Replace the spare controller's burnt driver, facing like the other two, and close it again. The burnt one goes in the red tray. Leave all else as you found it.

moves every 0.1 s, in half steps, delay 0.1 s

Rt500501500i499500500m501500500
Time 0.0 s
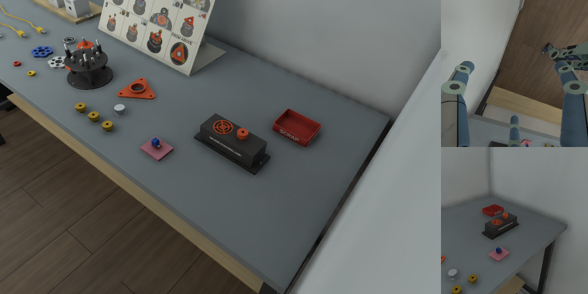C547 R460602240499600500428499570142t500418647i571541647m429541647e393493269

R500500512500506500500t500512500i490494500m510494500
R496500530500516500500
R493500557499532498500t500510499i491495499m509495499
R489500582500546500500t500507499i491495499m509495499
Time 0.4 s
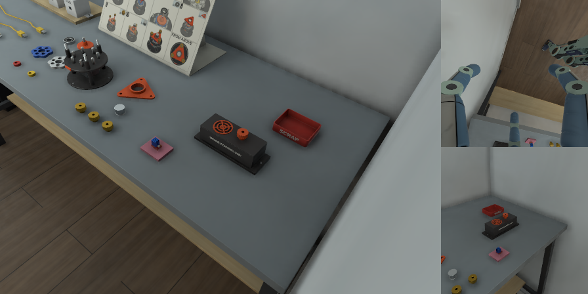C547 R459602245500600500435500576125t500429647i561535647m439535647e392492271

R487498599500554500500t500506500i490495500m510495500
R489500605502558499500t500505500i490494500m510494500
R487500606503560501500t500506500i489494500m511494500
R486500605503560501500t500507500i490494500m510494500
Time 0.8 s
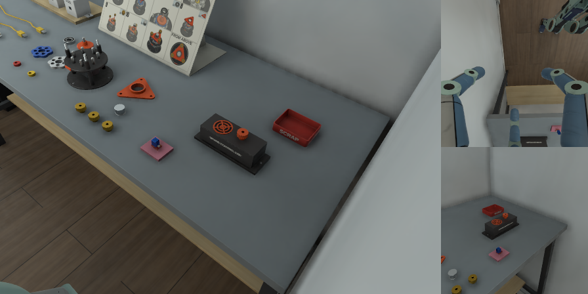C547 R457602267500600500471500596102t500437647i550529647m450529647e389488281

R485500607503562501500t500508500i490494500m510494500
R488500608500560500500t500509500i490494500m510494500
R488500608500560500500t500509500i490494500m510494500
R487500606503560501500t500509500i490494500m510494500
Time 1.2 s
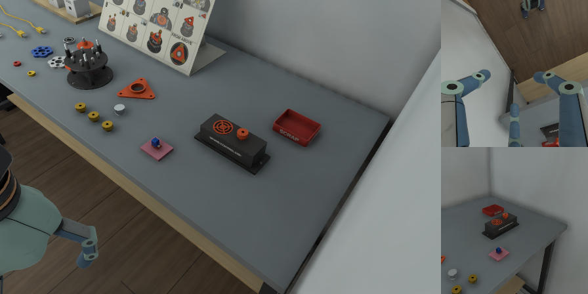C547 R454602290500600499517501599076t500447646i537522647m463522647e386486291

R487500606503560501500t500511500i490494500m510494500
R487500606503562501500t500512500i489494500m510494500
R487500606503562501500t500512500i496497500m504497500
R489500605503560501500t500512500i496498500m504497500
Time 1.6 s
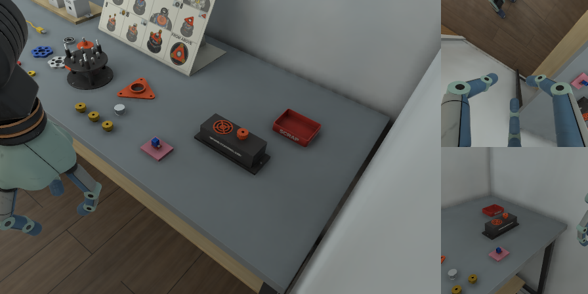C547 R451602314500600499560501580049t500461647i525515647m474515647e384485301

R490500607502560499500t500506500m501499500
R487500606502560499500t500502499i493496498m507496498
R487500602503558501500t500505500i499499500m502500500
R487500595503554501500t500503499i497498499m503499499
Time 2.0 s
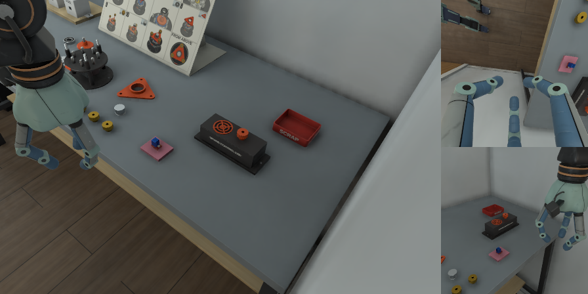C547 R448602338500600499589500545037t500469646i521512646m478512646e383487310

R491500577502544499500t500506499i494497498m506497498
R494500554502530499500t500501500i499500500m501499500
R498500529503518501500t500503500i497498499m503498499
R499500510t500499501i505503502m495503502
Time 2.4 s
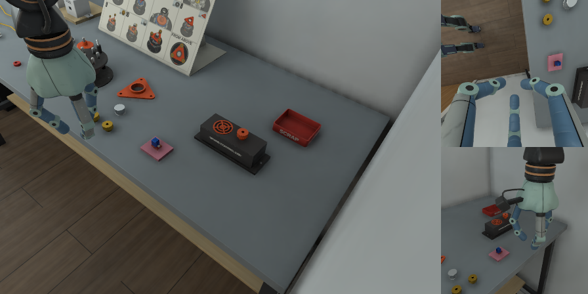C547 R446602353500600499598500518029t500474646i518511645m482511645e383490318

hold
Rt500499501m496502501
hold
B503499500
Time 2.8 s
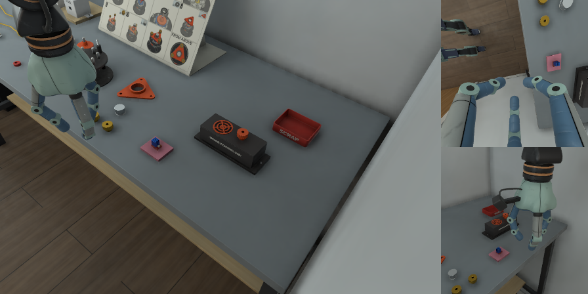C547 R446602353500600500599500516035t500474647i522513647m478513647e383490318

B510495500
B520489500
B530484500
B538480500
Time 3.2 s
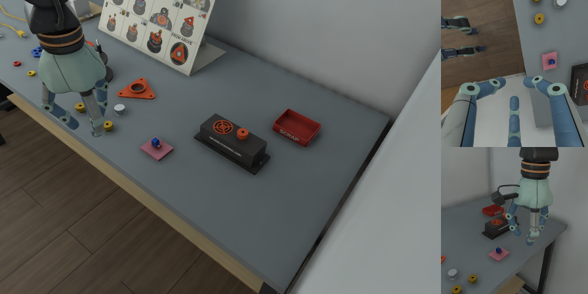C547 R452602355500600500599500516036t500474647i522513647m478513646e388490319

B546476500
B551473500
B555471499
B557470499
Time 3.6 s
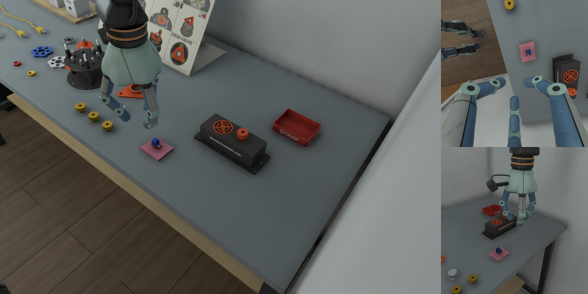C547 R474602362500600500599500516036t500474647i522513647m478513646e409490326

B558470500
B556471500
B552473500
B548475500
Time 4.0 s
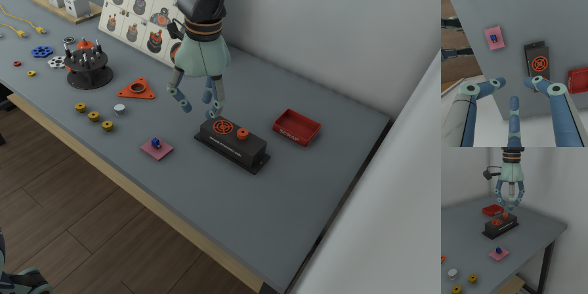C547 R502603372500600500599500516036t500474647i522513647m478513646e436490335

B541478500
B533482500
B525487500
B515493500
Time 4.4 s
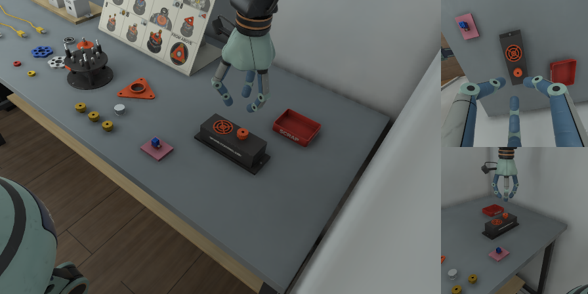C547 R521603378500600500599500516036t500474647i522513647m478513646e456490342

hold
hold
hold
hold
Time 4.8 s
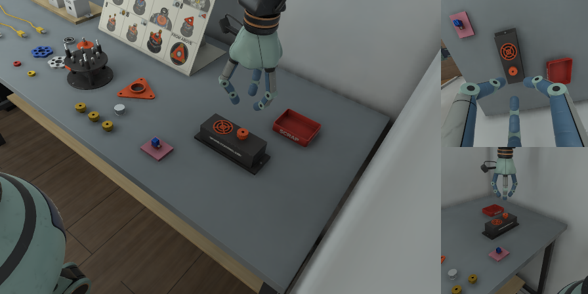C547 R522602378500600500599500516036t500474647i522513647m478513646e460490344

hold
hold
hold
hold
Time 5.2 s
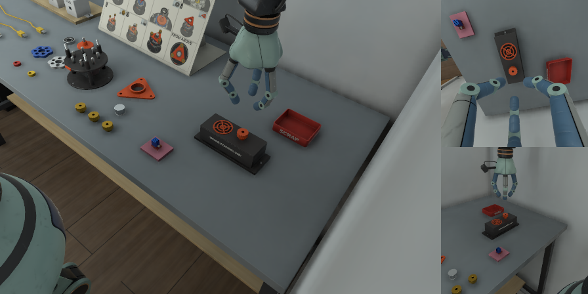C547 R522602379500600500599500516036t500474647i522513647m478513646e460490344

R499510498
R499524498500498500500
R497536499500496500500
R497542499500494500500
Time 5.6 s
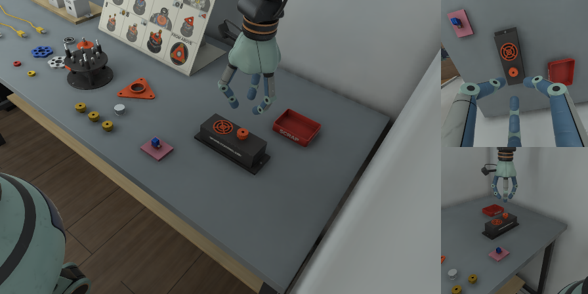C547 R522606378500600500599500517036t500474647i522513647m478513646e461491344

R500536500
R500524500
R500512500
hold
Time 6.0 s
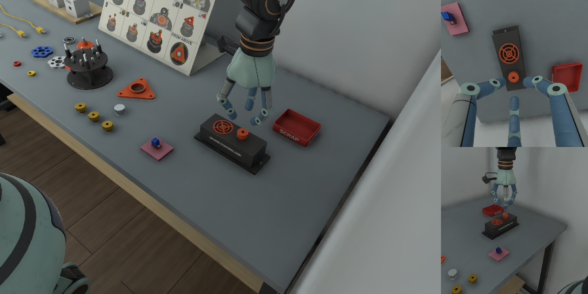C547 R522613378500600500598500520036t500474647i522513647m478513646e464494346

hold
R500500500500498500500
hold
hold
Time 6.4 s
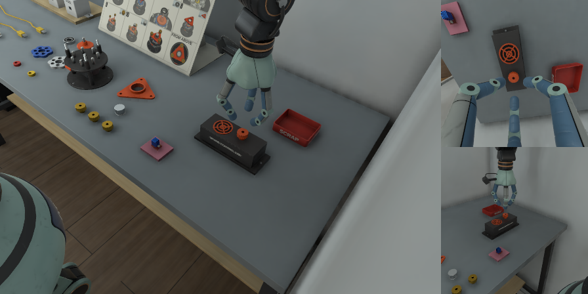C547 R522613378500600500598500520036t500474647i522513647m478513646e464494346

hold
R501518497
R501536495
R500544496
R501544497499500498500
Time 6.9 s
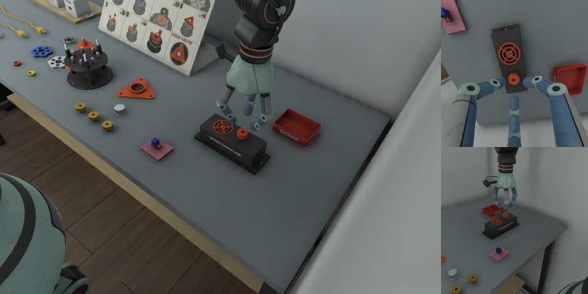C547 R522617378500600500598500520036t500474647i522513647m478513646e466496347

R499538498
R500530500
R500516500
hold
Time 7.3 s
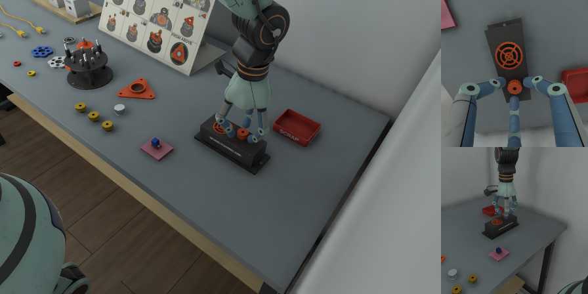C547 R522625377500600500598500520036t500474647i522513647m478513646e469500349

R500500500
hold
Rt500506500i495497500m504498500
hold
Rt500506500i495497500m504498500
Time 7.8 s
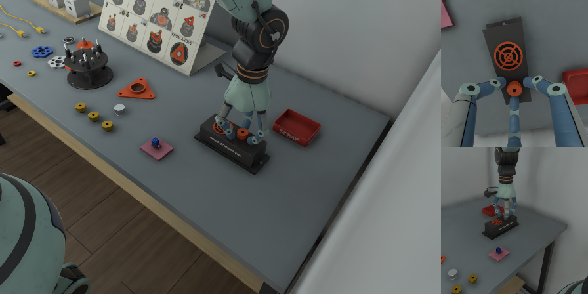C547 R522626377500600500598500520034t500475647i522513647m478512646e469500349

Rt500506500i495497500m504498500
Rt500506500i495497500m504498500
Rt500500499i499499499m504498500
Rt500503499i497498499m501499500
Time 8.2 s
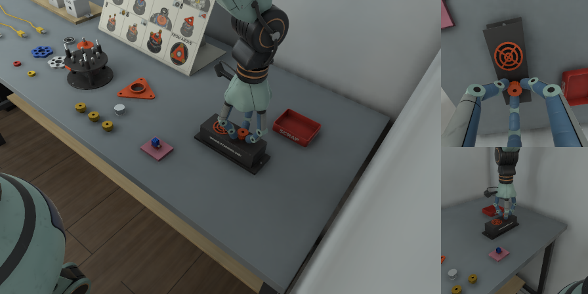C547 R522626377500600500598500520023t500481648i517510648m483510647e469500349

Rt500510495i489493494m509495495
Rt500517492i481489489m516490490
Rt500521489i476486484m521488486
Rt500517492i479488488m518490490
R500498500500496500500t500514494i483490491m514492493
R500498500500488500500
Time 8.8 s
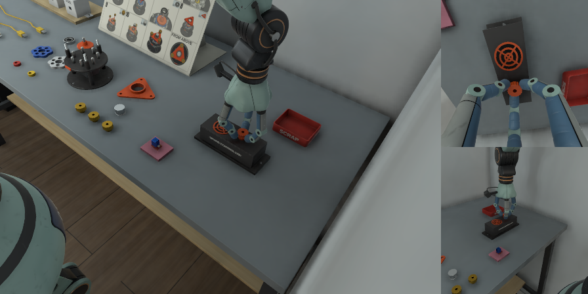C547 R522626377500600500598500520019t500483647i516509647m485509646e469500349

R500498500500482500500i483489491m515492492
R502498499500478500500
R502500499500476500500
R502500499500474500500t500516492i483486489m518493490
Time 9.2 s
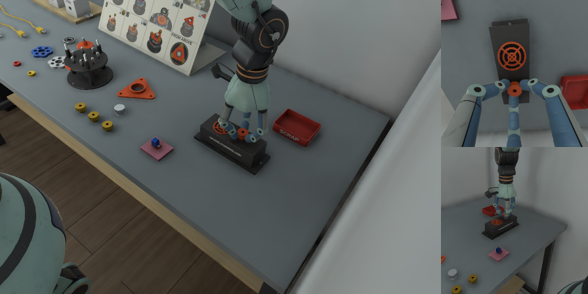C547 R522626377500600500595500532020t500482647i515510647m483508646e469500349

R502498499500474500500t500518491i482484487m521492488
R502498499500474500500t500520490i481482486m524492487
R502500499500470500500
R502498499500468500500i481481486
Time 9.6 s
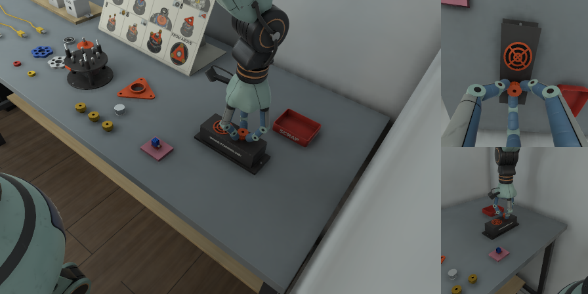C547 R522626377500600500587500550019t500483647i513511647m483506646e469500349

R502498499500466500500i481480486m524495487
R502500499499460498500i482478485
R500498500499448498500i483477485m525497487
R501498502500436500500i484475485m525499488
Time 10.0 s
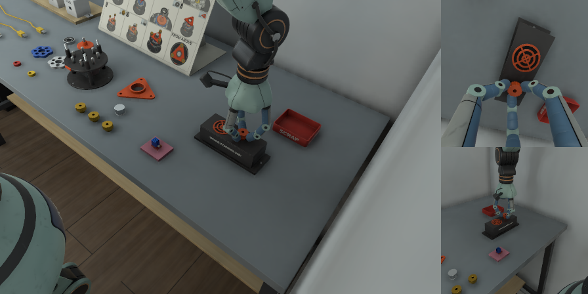C547 R522626377500600500571500570019t500483647i512514647m483504645e469500349

R501498502500420500500i485473485m526501488
R500498500500402500500
R500498500500396500500i485473485m526501488
R498500501500398500500i480478484m523496488
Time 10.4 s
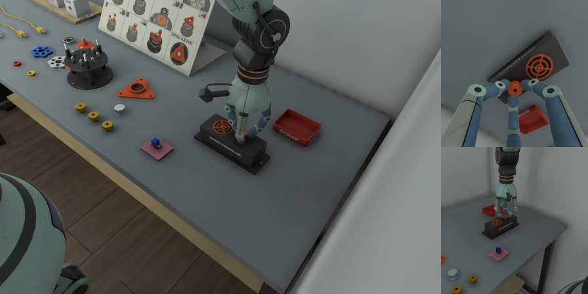C547 R523626377500600500518500598019t500483647i517510647m486508646e469500348

R496500500499396498500i477482484m520494489
R493498499499396498500i474487484m517491489
R493498499498396501500i471490484m515488489
R494498497498396501500
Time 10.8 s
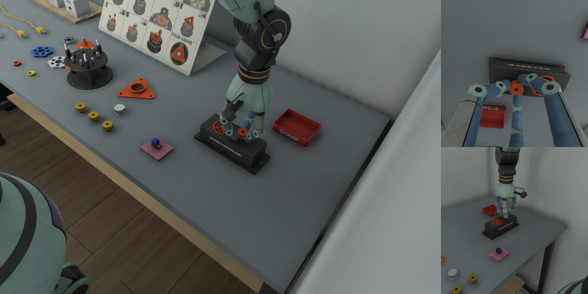C547 R523626378501600501443500582019t500484647i521503647m490513645e469500348

R494498497500396500500i472491485m516487489
R494498497500398500500
R496498498500396500500
R496500498498404501500
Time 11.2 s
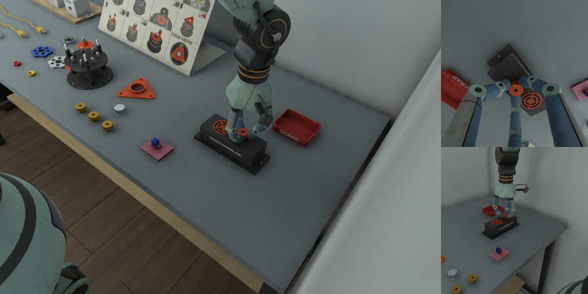C547 R523626378500600501402500518019t500484647i518507647m486510646e469500349

R496500498500442500500t500517491m521491488
R498498497500480500500i475485484
hold
hold
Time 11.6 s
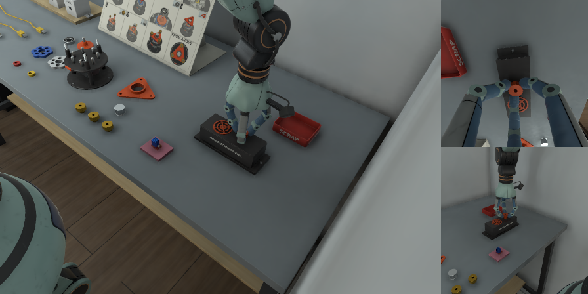C547 R522626378500600500404500472019t500484647i517509647m485508646e469500349

R499500498500500500500
Ri475486484m522492487
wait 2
R500500500500500500500
hold
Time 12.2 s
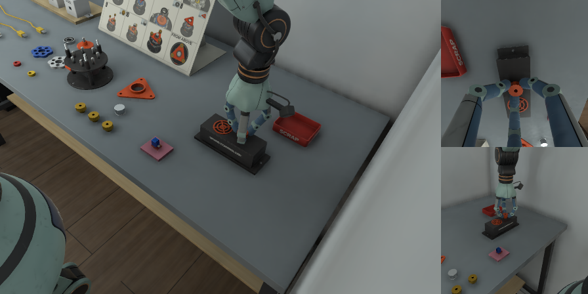C547 R523626378500600500404500471019t500484647i517509647m485509646e469500349

hold
Rt501517491i474487484
Rt501516491i475488485m520491488
R499500498500502500500t500508496i487494494m511496495
R498498497500504500500t500499500i500499500m500500501
R498498497500512500500t500498500i502501500m498501500
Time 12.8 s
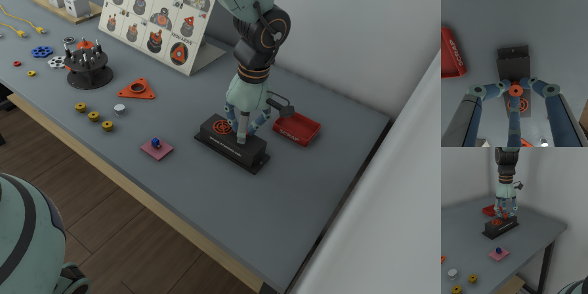C547 R522626378500600500404500472020t500484647i518509647m485509646e469500349

R498500497500520500500t500496500i504502500m497502500
R498500497500546500500t500494499i504504499m495503499
R499500498500582500500t500494500i502503500m495504500
R501500502500602500500t500497500i500501499m498501500
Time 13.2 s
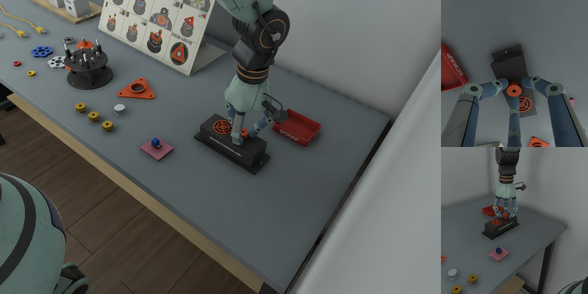C547 R522626377500600500400500500030t500477646i522511647m480511646e469500348

R501500502500606500500
R500500500501606502500
R498500501501606502500
R500500500500606500500
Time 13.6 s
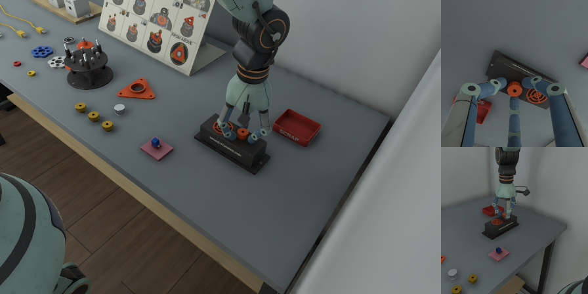C547 R522626377500600500431500573032t500476647i521512646m479512646e469500348

R500500500500606500500
R500500500500608500500
R500500500500608500500
R500500500500608500500
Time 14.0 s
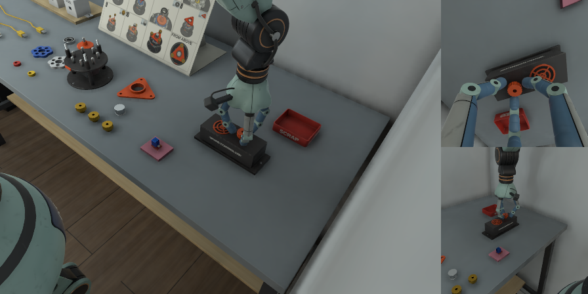C547 R522626377500600500506500600032t500476647i521512646m479512646e469500349

R500500500503606501500
R500500500503606501500
R500500500500608500500
R500500500500608500500
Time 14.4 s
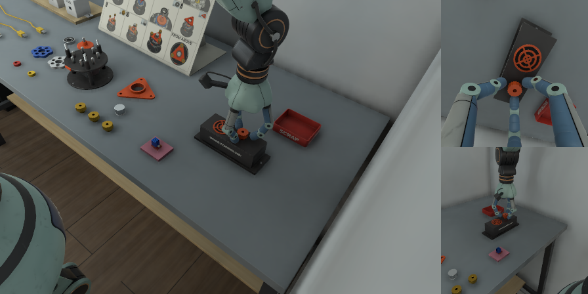C547 R522626377500600500577500564032t500476647i521512646m479512646e469500348

R500500500500608500500
R500500500500608500500
R500500500501608502500
R500500500503606501500
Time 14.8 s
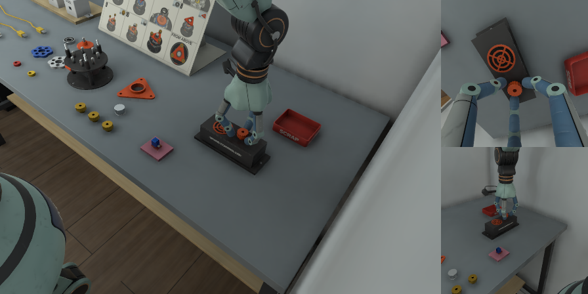C547 R522626377500600499599500487032t500476647i521512646m479512646e469500349

R500500500502608499500
R500500500500608500500
R500500500500608500500
R500500500500608500500
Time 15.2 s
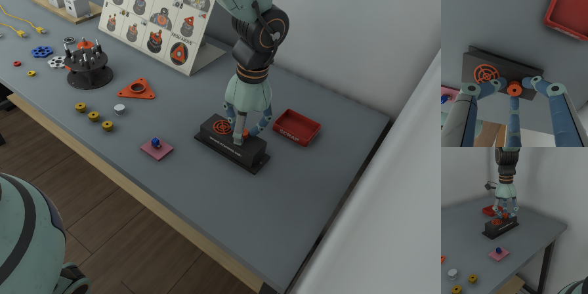C547 R522626377500600500558500418032t500476647i521512646m479512646e469500349

R500500500500608500500
R500500500500606500500
R500500500500606500500
R500500500500606500500
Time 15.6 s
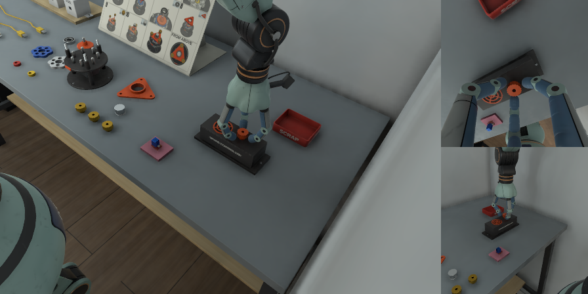C547 R522626377500600499480499402032t500476647i521512646m479512646e469500349

R500500500500608500500
R500500500502580499500
R500500500502534499500
hold
